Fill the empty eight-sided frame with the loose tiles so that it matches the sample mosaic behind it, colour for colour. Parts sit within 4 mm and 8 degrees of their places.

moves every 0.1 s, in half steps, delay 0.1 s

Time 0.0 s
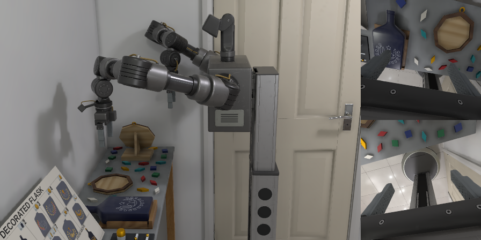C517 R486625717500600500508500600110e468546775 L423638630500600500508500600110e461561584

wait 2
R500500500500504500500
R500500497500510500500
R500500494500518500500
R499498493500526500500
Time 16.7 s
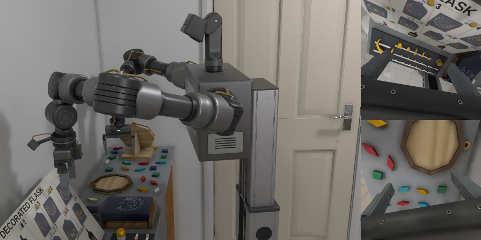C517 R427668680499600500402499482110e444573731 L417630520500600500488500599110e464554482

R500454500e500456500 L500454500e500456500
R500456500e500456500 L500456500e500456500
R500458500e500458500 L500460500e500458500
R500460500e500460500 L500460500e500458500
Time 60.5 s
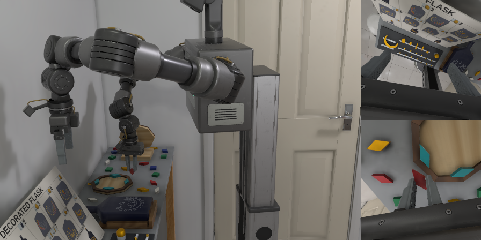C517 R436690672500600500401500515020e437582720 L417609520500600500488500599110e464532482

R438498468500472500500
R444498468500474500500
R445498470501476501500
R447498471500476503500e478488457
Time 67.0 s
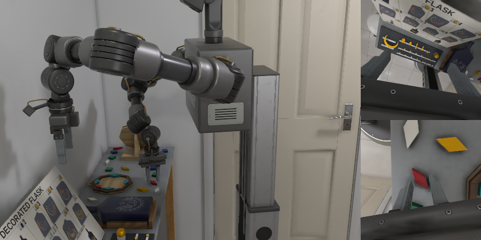C517 R464702669500600500406500467032e443600719 L417608520500600500488500599110e464532482

R500502500
hold
hold
R500500500500500500483
hold
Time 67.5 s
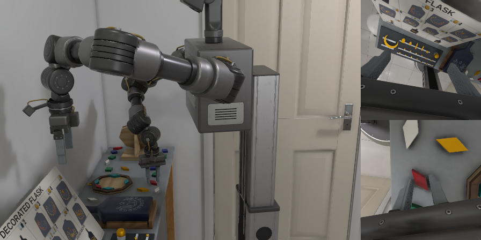C517 R464702669500600500406500467032e444600719 L417608520500600500488500599110e464532482

hold
hold
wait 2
R500492500
R500482500
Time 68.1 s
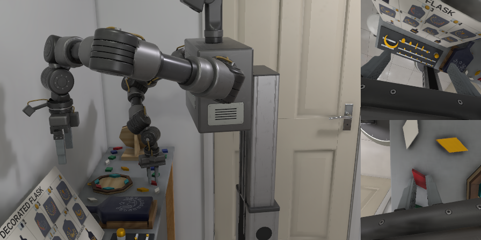C517 R464702669500600500406500467020e443600719 L417608520500600500488500599110e464532482

R499466499
R494454500
R477452508
R456460515e490450515
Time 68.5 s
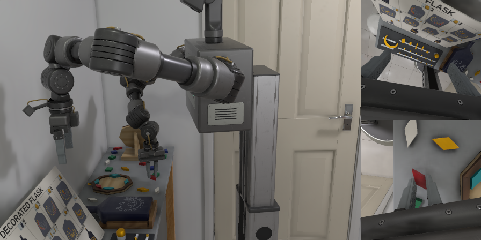C517 R462693669499600500406499467020e441594721 L417608520500600500488500599110e464532482

R443476519500498500500e496454518
R436490520
R436498520
R438496519
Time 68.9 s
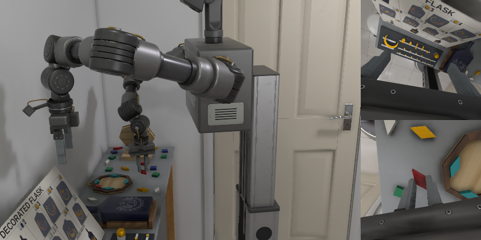C517 R449690673500600500406500466020e441586724 L417608520500600500488500599110e464532482

R445496518
R446496516
R452498514
R457498514
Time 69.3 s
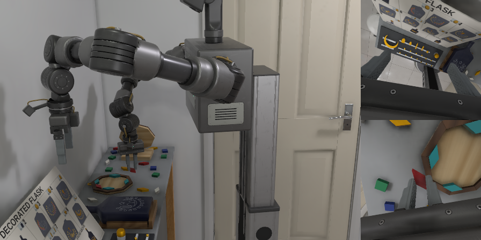C517 R437689677500600500406500466020e442583726 L417608520500600500488500599110e464532482

R462500512
R466502511
R474510508500498500500
R486518505
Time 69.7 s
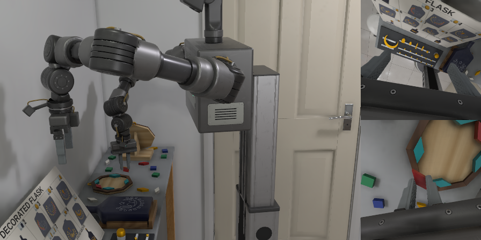C517 R430690679500600500406500466020e442582726 L417608520500600500488500599110e464532482

R494524503
R499522501e496510490
R500518500
R499514499
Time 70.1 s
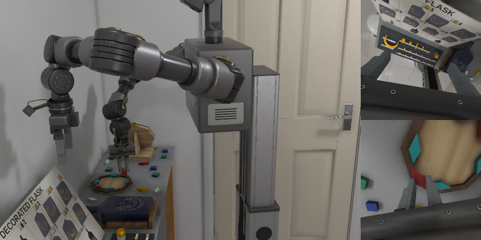C517 R429695679500600500406500466020e441584724 L417609520500600500488500599110e464532482

R501510499
R501506499
hold
R500502500
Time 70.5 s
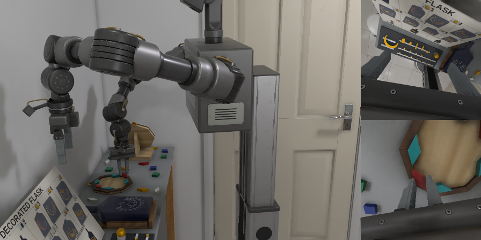C517 R429696679500600500406500465020e441586724 L417608520500600500488500599110e464532482

hold
hold
R500502500
R500506500
R499510499
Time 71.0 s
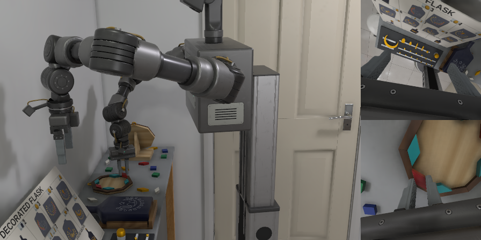C517 R429697679500600500406500465020e441586724 L417608520500600500488500599110e464532482

R499512499
R500512500
R501510501
R501506501
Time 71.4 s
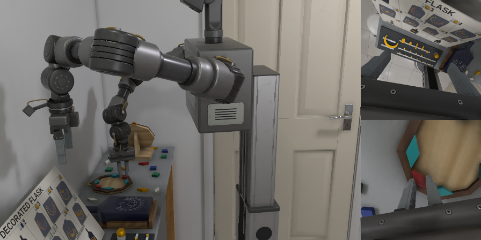C517 R429699679500600500406500465020e441588723 L417609520500600500488500599110e464532482

R501504501
hold
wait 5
R503500500
hold
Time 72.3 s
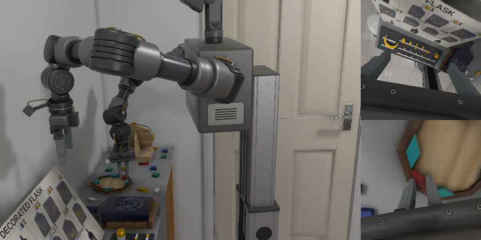C517 R429700679500600500406500465020e441588723 L417609520500600500488500599110e464532482

hold
hold
R500500500500500500514
R500500500500500500512
hold
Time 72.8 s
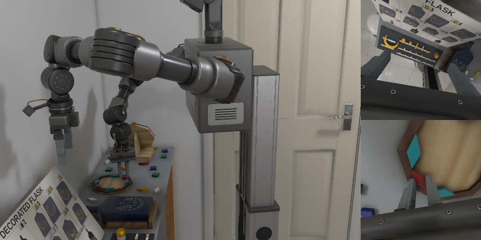C517 R429700679500600500406500465032e441588723 L417608520500600500488500599110e464532482

hold
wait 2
R500492500
R500482500
R500464503500502500500
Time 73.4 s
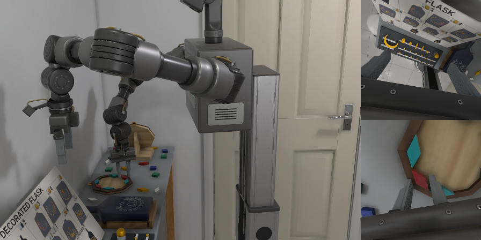C517 R429698679500600500406500465032e441587724 L417608520500600500488500599110e464532482

R504454507500508500500
R508460517500518500500
R511476526500528500500
R514492531500532500500
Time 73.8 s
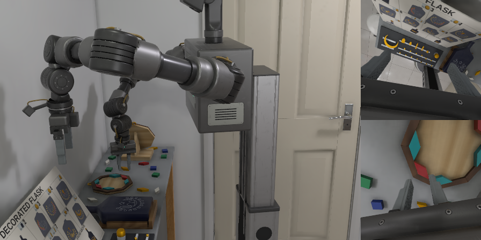C517 R431690682499600500403499477032e444582729 L417609520500600500488500599110e464532482

R515500533500536500500e521494524
R517502534500536500500
R517500537500536500500
R517500537500536500500
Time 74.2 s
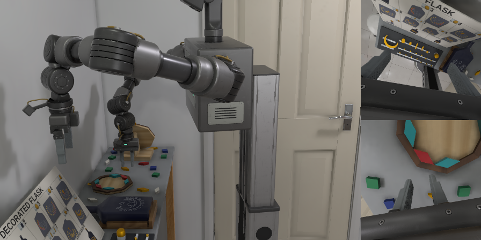C517 R434691690499600500400499503032e449582735 L417609520500600500488500599110e464531482

R517498537500538500500
R518500536500538500500
R517500534500536500500
R515500536500536500500
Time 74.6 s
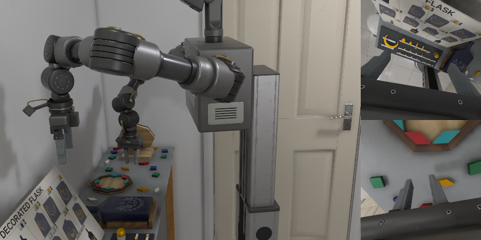C517 R438690697499600500405499530032e456581741 L417608520500600500488500599110e464531482

R515500538500536500500
R517502537499536499500
R517502534499536499500
R517500537500536500500
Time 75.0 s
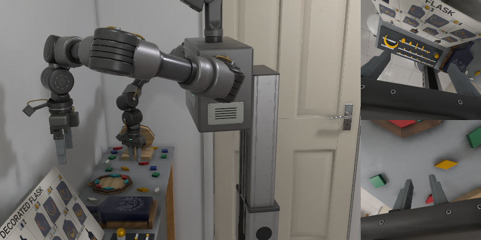C517 R441691705500600500416500554032e462581746 L417608520500600500488500599110e464531482

R517500537501536501500
R517500537500536500500
R517502534500534500500
R514502531500532500500e520490514
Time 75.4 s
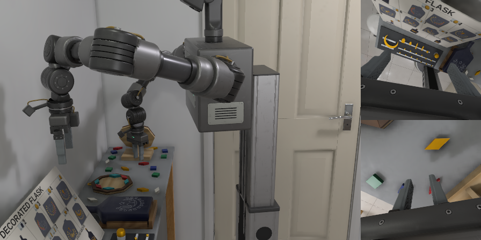C517 R444691713500600500433500574032e469579751 L417608520500600500488500599110e464531482

R512500527500530500500
R511500526500528500500
R510502524500524500500
R508514528500520500500
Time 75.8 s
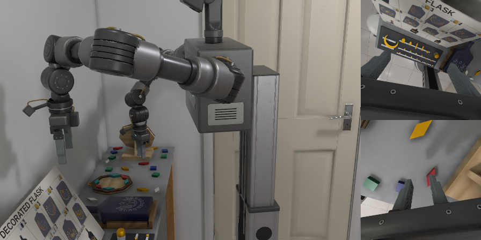C517 R447691718500600500449500586032e473578754 L417608520500600500488500599110e464532482

R505526528500514500500
R504534524500508500500
R501536516
R500530508
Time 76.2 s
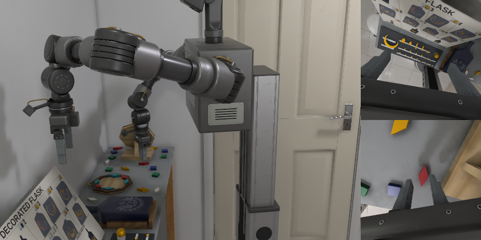C517 R448698723500600500456500590032e474580754 L417608520500600500488500599110e464532482

R501524504
R501516501
R500512500
hold
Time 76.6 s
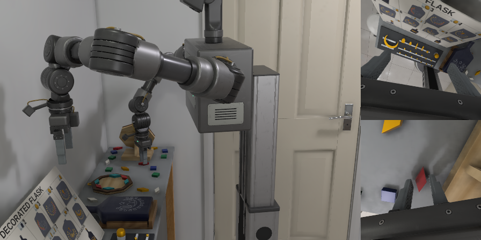C517 R448702724500600500455500590032e473583752 L417608520500600500488500599110e464532482

hold
hold
R500498500500500500483
hold
hold
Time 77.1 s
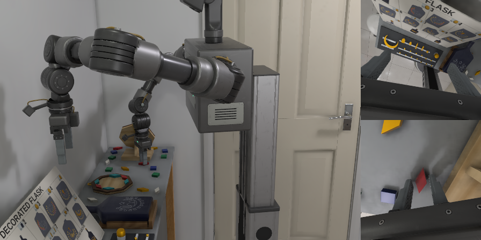C517 R447702724500600500455500589020e473583752 L417608520500600500488500599110e464532482

hold
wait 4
R501492499
R500482497
R500470489
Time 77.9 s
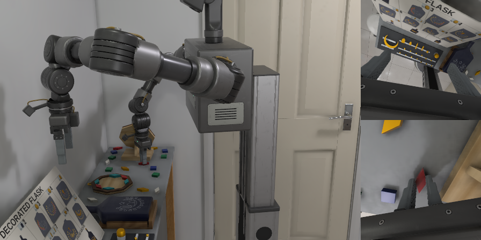C517 R448701724500600500455500589020e473582753 L417608520500600500488500599110e464532482

R499460476
R496454453500496500500
R488456431500490500500
R477472413501480499500e438502465
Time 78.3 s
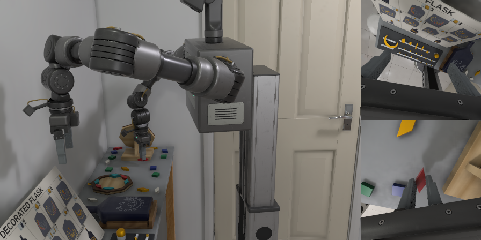C517 R447692717499600500454500589020e472579753 L417608520500600500488500599110e464532482

R471488405501474499500e421510448
R470496403501472499500e422516442
R473500409500472500500e430518440
R476500418500474500500e437516441
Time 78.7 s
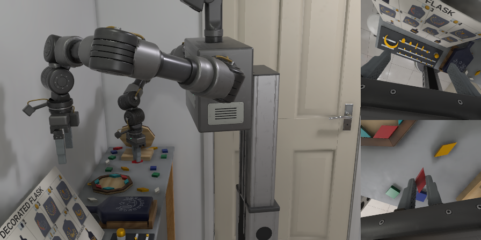C517 R441690697500600501438499579020e456582741 L417609520500600500488500599110e464531482

R480500422499476499500e443514441
R483502428500476500500e447514443
R481500429500478500500
R478498432500478500500
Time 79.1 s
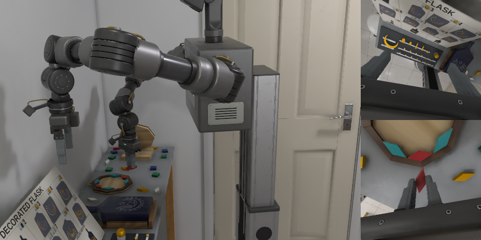C517 R437690681500600500425499566020e444585728 L417609520500600500488500599110e464532482

R477496436500480500500
R481498440500482500500
R482498445500484500500
R482498450500484500500
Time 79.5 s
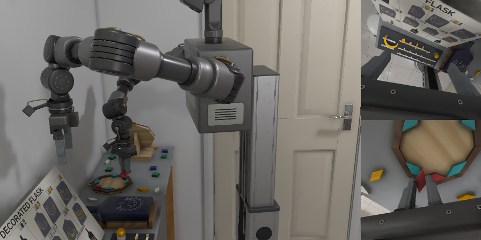C517 R432689668500600500417500555020e437587717 L417609520500600500488500599110e464532482

R484500455500484500500
R488500459499486501500e481498460
R491502462499488501500
R492510472500492500500
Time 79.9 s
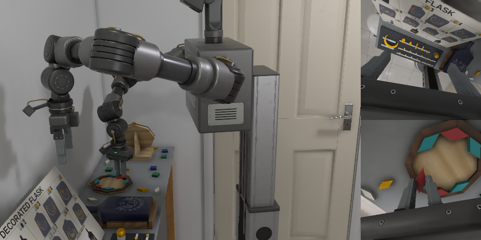C517 R429689658500600500411500546020e433587708 L417608520500600500488500599110e464531482

R496520482500494500500
R497522491
R500522497
R500518500
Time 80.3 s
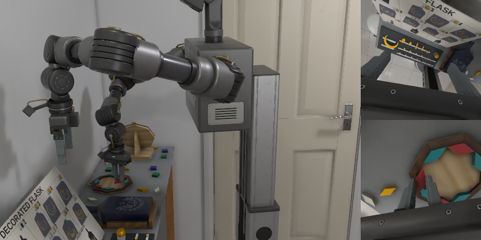C517 R428693655500600500409500542020e432590705 L417609520500600500488500599110e464531482

R500514500
R501510501
R503506500
hold
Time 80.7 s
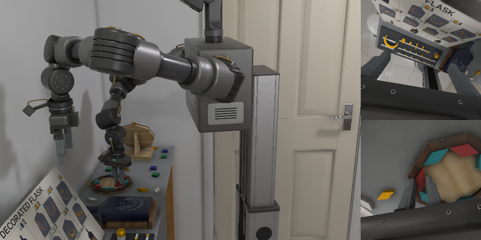C517 R428696655500600500409500542020e433592705 L417608520500600500488500599110e464531482

R500500500
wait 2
R500502500
R499506501
R501510501
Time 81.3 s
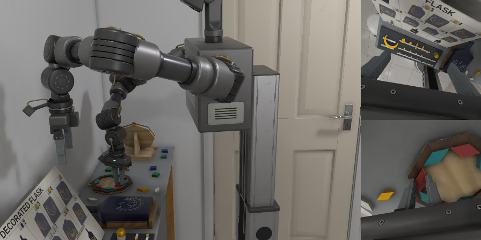C517 R428697655500600500409500542020e433592705 L417608520500600500488500599110e464531482

R501512501
R500512500
R501510499
R503508500
